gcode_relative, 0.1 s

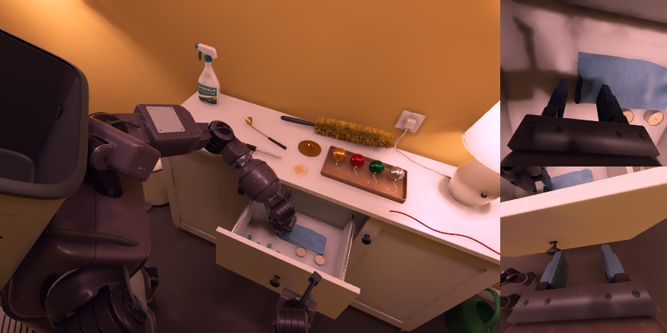R 662 -221 150, 50 49 -71, 71 -71 1, 56. L 773 67 42, 27 19 -94, 67 -75 4, 48. Camera 360 -423 972, 31 64 -71, 93 -36 8

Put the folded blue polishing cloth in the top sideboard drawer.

T1 G91 G1 X0.0 Y0.1 Z0.0
T2 G91 G1 X3.7 Y-6.3 Z14.4 A-0.2 B0.9 C0.5 S66.1
